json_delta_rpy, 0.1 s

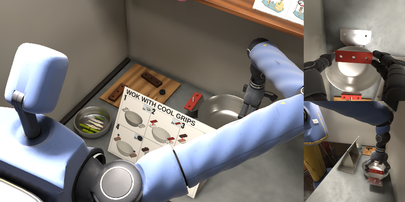R 827 -403 138, 0 0 -100, -99 10 0, 106, tips 0 -67 177, 15 62 178, -15 62 178. Base. Camera -450 -597 1549, 61 31 -73, 44 -90 -1

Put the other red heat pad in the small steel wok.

{"arm": {"position": {"x": 0.4, "y": -6.3, "z": -0.5}, "grip": 0.60}}
